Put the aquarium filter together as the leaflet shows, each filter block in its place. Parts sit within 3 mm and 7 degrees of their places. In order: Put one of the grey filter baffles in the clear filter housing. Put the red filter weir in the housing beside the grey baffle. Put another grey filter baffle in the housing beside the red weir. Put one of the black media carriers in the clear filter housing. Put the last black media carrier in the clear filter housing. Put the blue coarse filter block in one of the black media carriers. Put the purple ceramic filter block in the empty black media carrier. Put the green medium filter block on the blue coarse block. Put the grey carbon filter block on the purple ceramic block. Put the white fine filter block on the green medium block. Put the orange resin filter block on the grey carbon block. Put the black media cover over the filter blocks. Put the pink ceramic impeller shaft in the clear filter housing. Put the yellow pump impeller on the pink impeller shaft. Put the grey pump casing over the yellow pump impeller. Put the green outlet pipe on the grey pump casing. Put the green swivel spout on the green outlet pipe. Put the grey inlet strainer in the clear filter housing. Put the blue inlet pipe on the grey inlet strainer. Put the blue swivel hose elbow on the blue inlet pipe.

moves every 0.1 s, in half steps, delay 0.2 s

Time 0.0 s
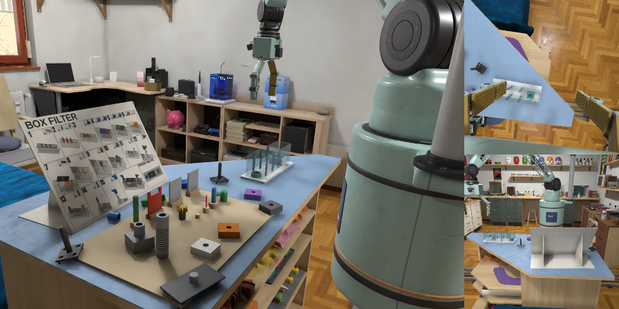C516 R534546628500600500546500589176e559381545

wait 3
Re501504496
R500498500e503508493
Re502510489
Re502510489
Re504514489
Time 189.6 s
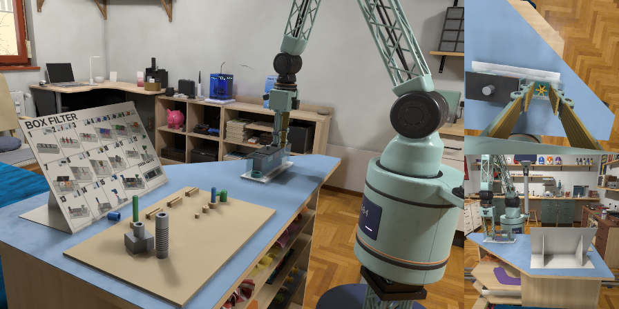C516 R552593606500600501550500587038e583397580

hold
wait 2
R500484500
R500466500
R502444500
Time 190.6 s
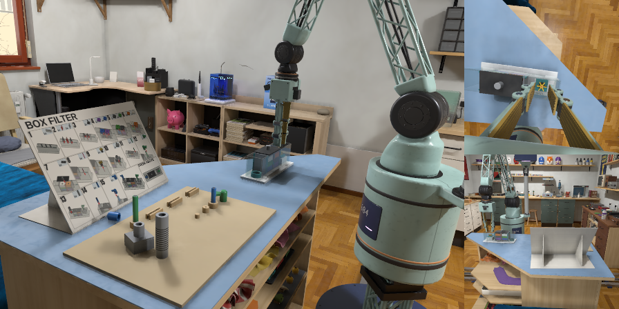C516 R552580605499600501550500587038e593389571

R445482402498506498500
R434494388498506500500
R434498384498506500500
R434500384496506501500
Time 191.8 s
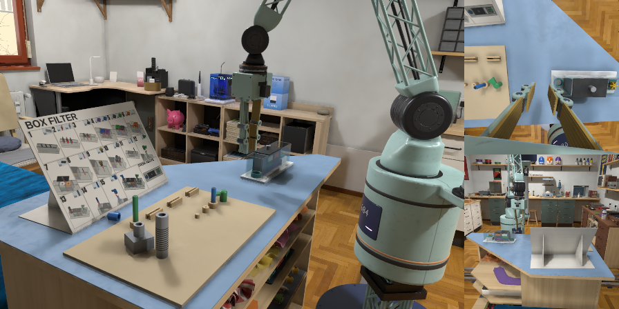C516 R514575539500600503560497580038e576390532

R427502373493508503500
R427502373493506503500
R427502371493508503500
R425504372493508503500
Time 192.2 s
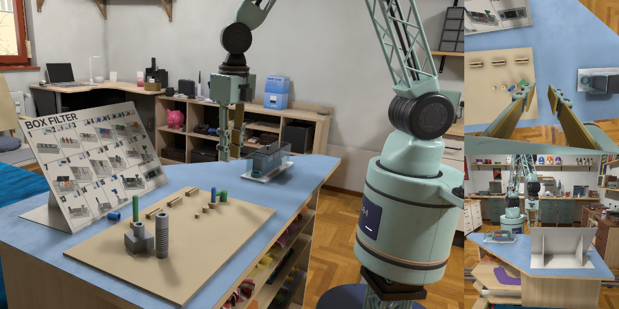C516 R499574514501600503565497576038e568395519

R427504373494508501500
R427504373494506501500
R427504371494506503500
R427502373494506503500
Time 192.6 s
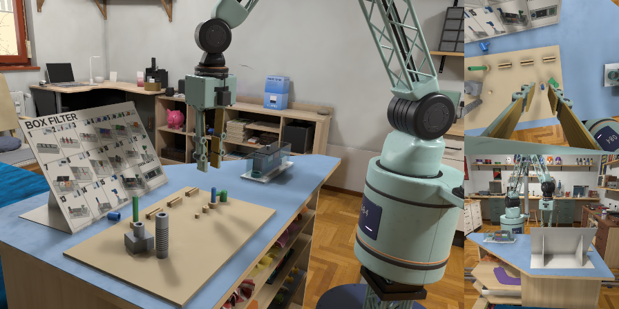C516 R483575485501600503569497572038e559401505

R425502372494508503500
R425504374494508503500
R428504377494506503500
R434506386494506503500
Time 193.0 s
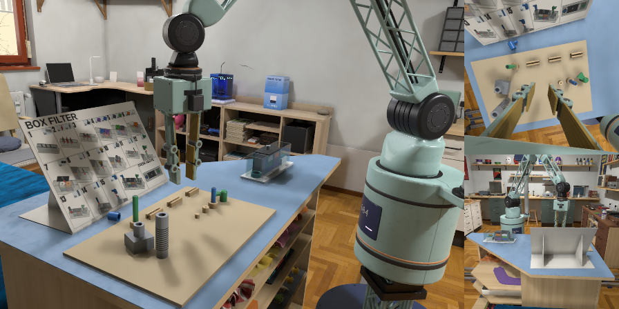C516 R470575463501600502573497568038e551411491

R442510399
R452514415495504505500
R461520434
R473522454496502503500
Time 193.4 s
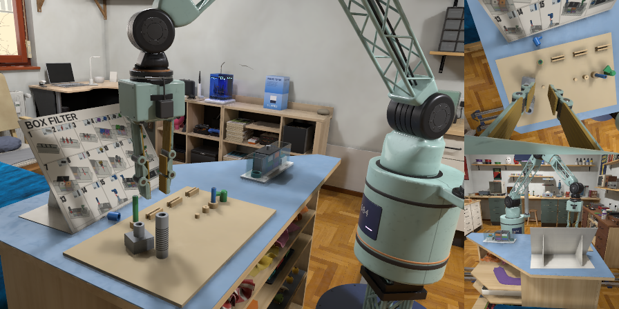C516 R457576440501600502575498566038e543421480

R485524474496502503500
R494518489
hold
hold
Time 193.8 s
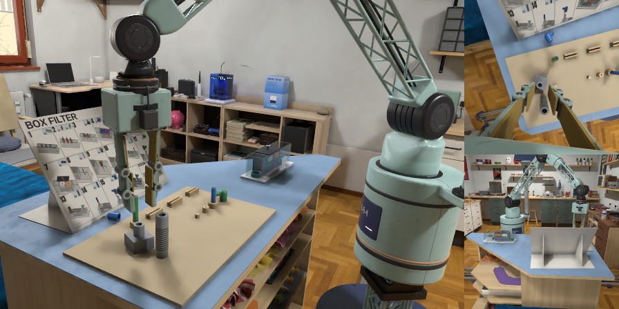C516 R454580436501600501576499565038e540426476

hold
hold
hold
R498510498500500500506
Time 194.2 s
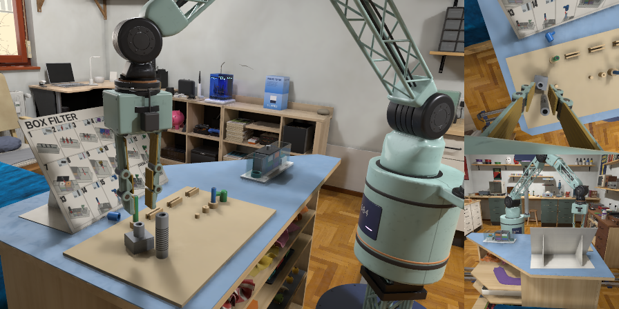C516 R454580436500600500576500565038e540425476

R496520499
R496530499
R498530498500502500500
R500530498
R500532500
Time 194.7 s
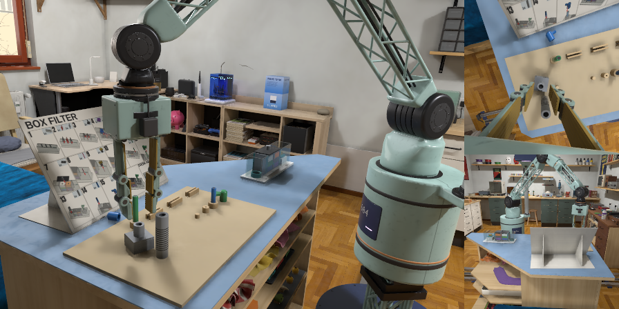C516 R454584436500600500576500565044e538428475

R500532500
R500534500
R500528500
R500522500
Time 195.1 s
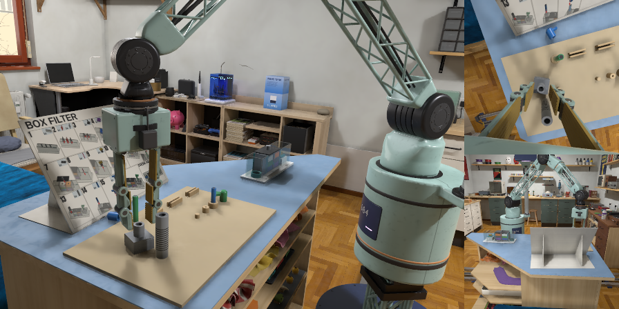C516 R453592435500600500577500564044e535431474

hold
R500504500
hold
hold
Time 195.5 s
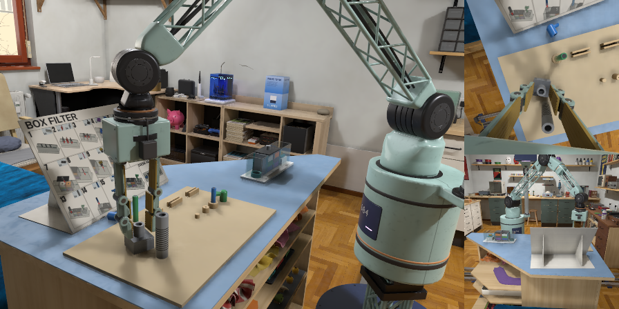C516 R453595435500600500577500564044e534433474

hold
R500500500500500500468
hold
hold
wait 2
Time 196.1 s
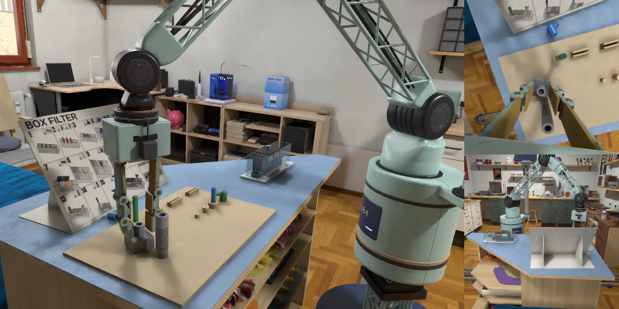C516 R453595435500600500577500564038e534433474

hold
hold
hold
R500484500
R503466506
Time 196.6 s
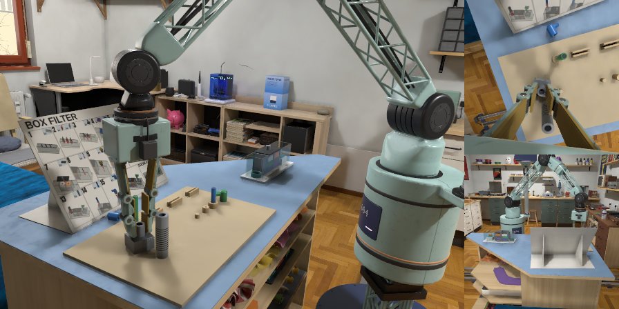C516 R453595435500600500577500564024e534433474

R518446529500498500500
R535444558500496500500
R551448588500494500500
R561460609500494498500
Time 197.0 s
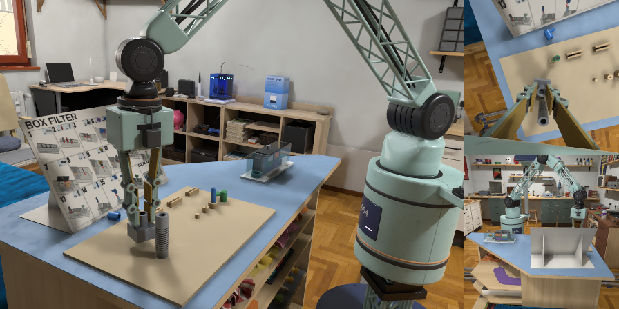C516 R458584443498600500575501566024e540425478

R569472619501494496500
R572478623503494495500
R572482623503492495500
R572484623503492495500
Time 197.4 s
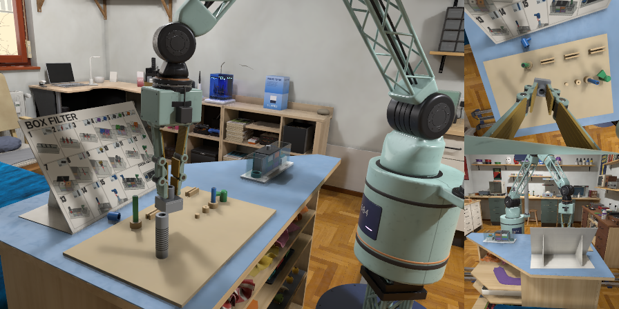C516 R470579464498600498573503569024e550410493

R572486623505492495500
R572486623505494495500
R572486623505492495500
R572484623504492497500
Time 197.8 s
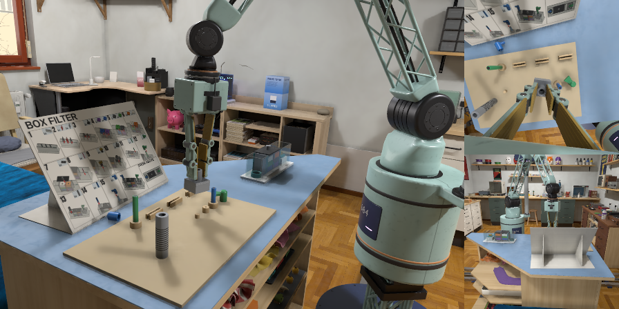C516 R485576489498600498569502573024e560401507

R570484621504492497500
R570486623506494497500
R572486623505494495500
R572486623505492495500
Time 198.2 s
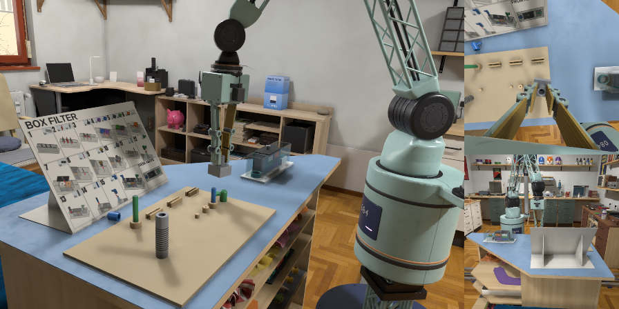C516 R499573514498600498565503576024e571393521

R572484623506492497500
R572486623506492497500
R572486623506492497500
R570486621505492495500
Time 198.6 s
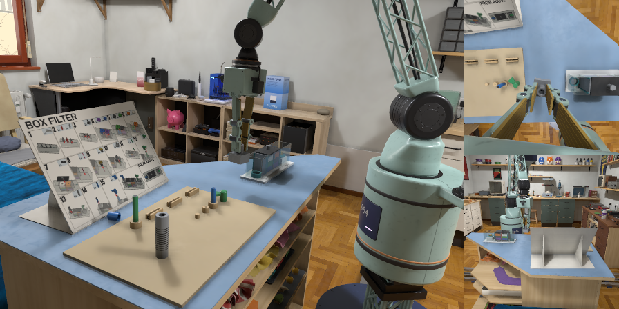C516 R514570539498600497560503580024e582388534

R569486619507494495500
R569486619507494495500
R566486616507494497500
R564488614507494497500
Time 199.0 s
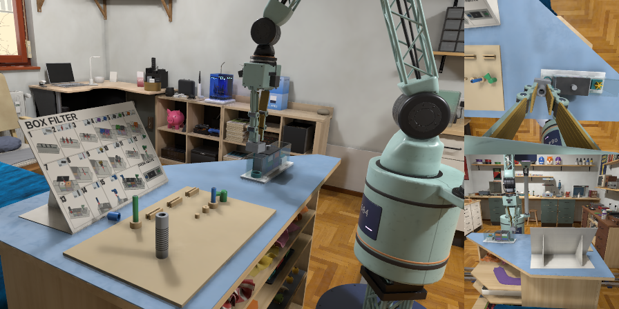C516 R528567563498600497556503583024e592384545

R566490614507494495500
R564492612507494495500
R560498605505494495500
R555506596505494495500
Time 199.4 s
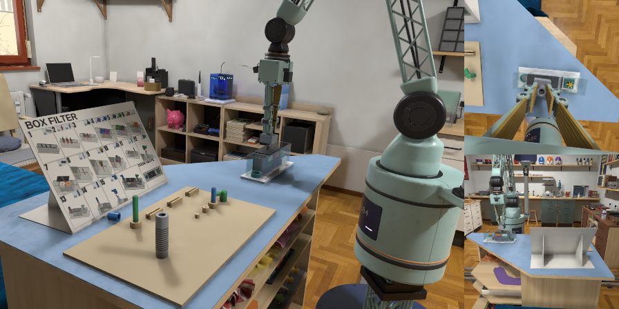C516 R543564589498600497552503585024e601383554

R543516579
R533524559
R521526537507498497500
R510524521
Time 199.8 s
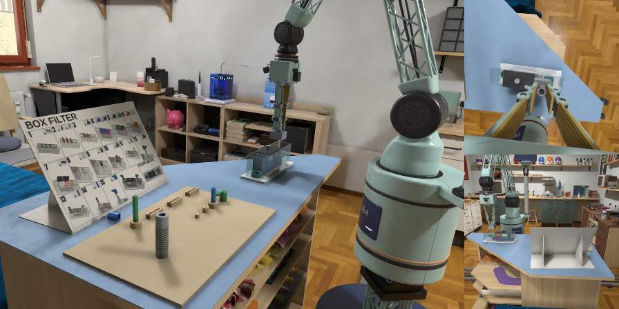C516 R551567603499600497550503587024e603384563

R501516508
R498508502
hold
hold
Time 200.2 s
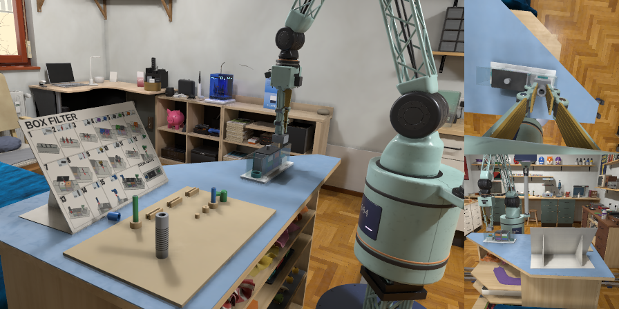C516 R553571605500600500549500587024e600386566

hold
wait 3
R500504502500500502500
R501510504501500504500
R501512504
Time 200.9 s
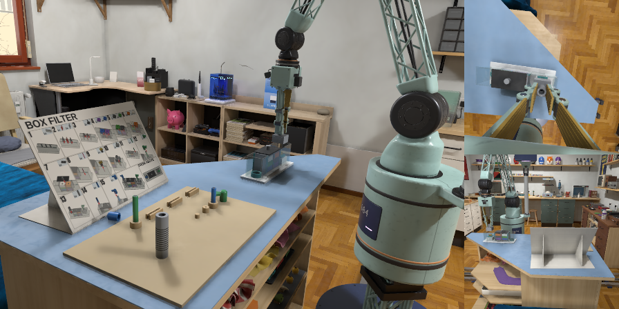C516 R552571605500600500549500587024e600386566

R502512502
R502510500
R500512500
R500512500
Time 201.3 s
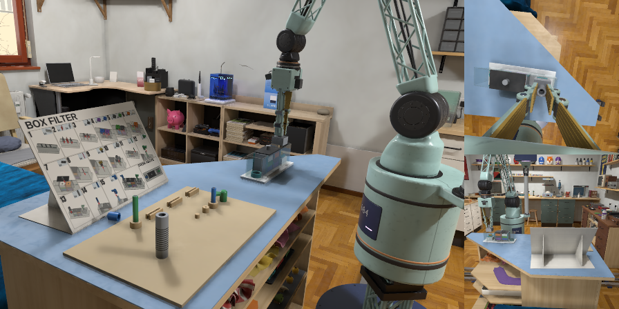C516 R553573606498600501549500587024e599386567

R500512500
R502510500
R500510500
R500512500
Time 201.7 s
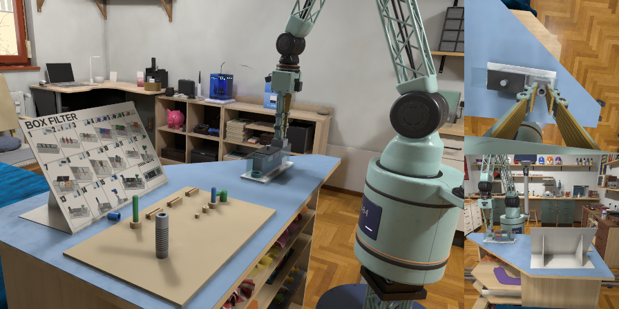C516 R553576606498600500549500587024e597387569

R500512500
R500510500
R500510500
R500512500
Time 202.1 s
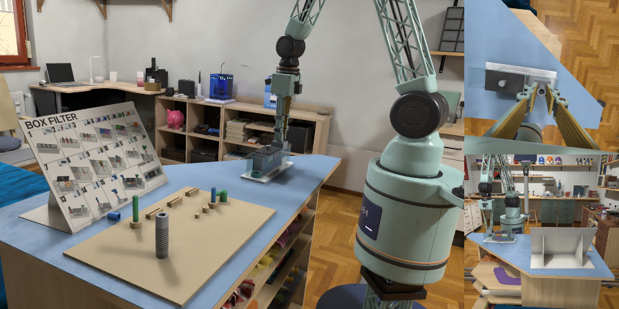C516 R553578606498600501549500587024e595388571

R500512500
R500510500
R500510500
R500512500
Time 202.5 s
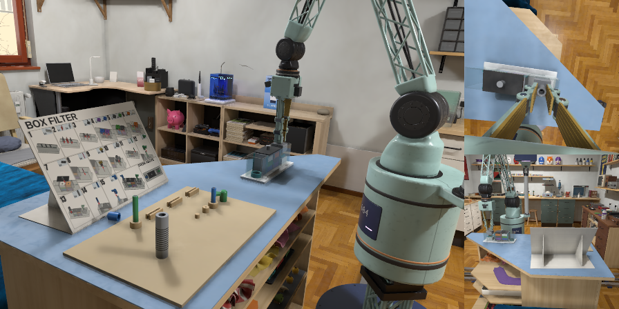C516 R553580606498600501549500587024e593390572

R500512500
R500512500
R500510500
R500510500
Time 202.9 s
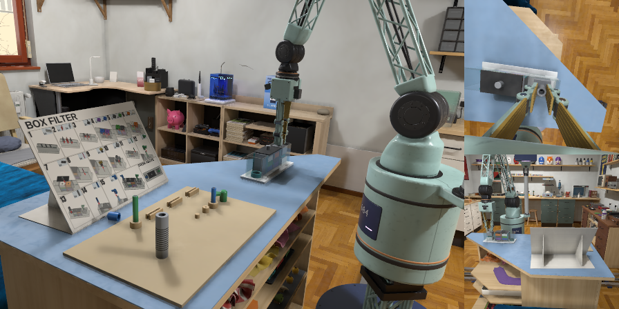C516 R553583606498600501549500587024e591391574

R502510500
R500510500
R500506500
R500504500
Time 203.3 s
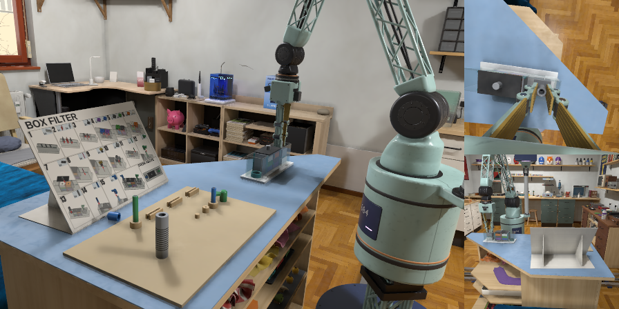C516 R553585606498600501549500587024e590392575

R500504500
R500504500
hold
hold
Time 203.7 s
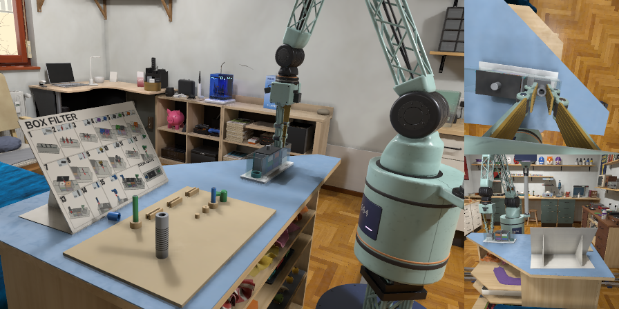C516 R553586606498600501549500587024e589393576

R500502500500500500515
R500502500500500500512
hold
hold
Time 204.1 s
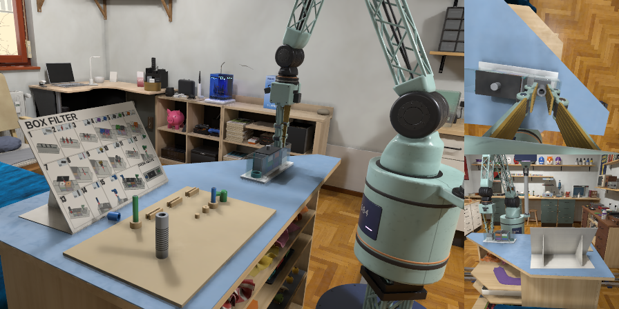C516 R553586606498600501549500587027e589393576

hold
hold
R500484500
R500468500
R497450496
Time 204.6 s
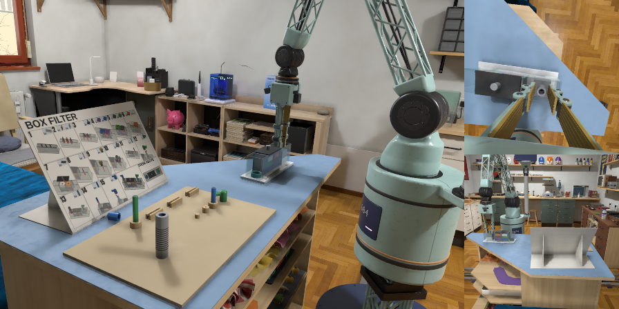C516 R553586606498600501549500587036e590392575

R492448489
R473454464
R454468437
R432482411
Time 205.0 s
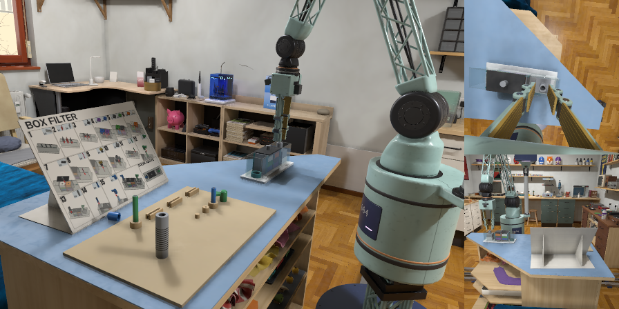C516 R551575603498600501549500587036e597387567

R426490398
R421494393496498501500
R423496390
R418498389
